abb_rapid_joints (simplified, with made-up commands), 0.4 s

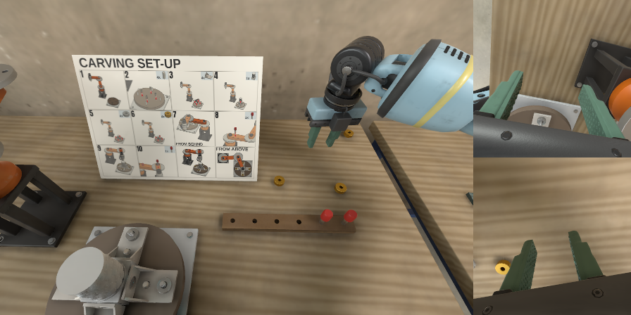R joints 115 37 -83 85 -95 93 -136, 585 -218 84, 0 1 -100, 7 -100 -1, 40. L joints 106 113 -56 132 -72 101 -68, 261 479 207, 1 1 -100, 100 -2 1, 68. Torso joints 352. Base. Head 0 50. Camera 210 0 468, 64 0 -77, 0 -100 0
T_ROB_R: MoveAbsJ [115.2,36.7,-83.0,85.3,-94.9,92.8,-136.1], v10, fine, tool0;
T_ROB_R: g_MoveTo 39.9;
T_ROB_L: MoveAbsJ [106.3,113.3,-55.9,132.4,-72.0,100.8,-68.3], v10, fine, tool0;
T_ROB_L: g_MoveTo 67.9;
Set_torso [351.9];
Set_base [0.0,0.0,0.0];
Set_head [0.0,50.0];

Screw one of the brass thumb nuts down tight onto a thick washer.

T_ROB_R: MoveAbsJ [115.2,36.6,-83.0,85.5,-94.9,92.9,-135.8], v150, fine, tool0;
T_ROB_L: MoveAbsJ [106.4,113.6,-56.2,132.3,-72.1,100.6,-68.8], v150, fine, tool0;
Set_base [14.6,-41.0,0.0];
Set_head [0.1,50.0];
